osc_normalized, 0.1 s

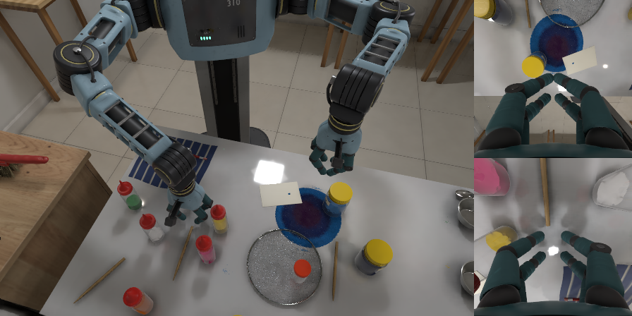R 552 -140 26, -1 1 -100, -40 -92 0, 23, tips 19 -20 131, 19 20 131, -19 20 131, -19 -20 131. L 556 193 178, 0 0 -100, -40 -92 0, 0, tips 19 8 131, 19 -7 130, -19 -11 131, -19 11 131. Base. Camera 916 -40 735, -59 4 -80, 13 99 -4

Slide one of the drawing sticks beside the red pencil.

[0.038, -0.016, -0.003, 0.000, 0.000, 0.000, 0.58, 0.000, 0.000, 0.000, 0.000, 0.000, 0.000, 0.000, 0.000, 0.000, 0.000, 0.000, 0.000, 0.000, 0.000, 0.000, 0.000, 0.000, 0.000, 0.99, 0.000, 0.000, 0.000, 0.000, 0.000, 0.000, 0.000, 0.000, 0.000, 0.000, 0.000, 0.000, 0.000, 0.000, 0.000]
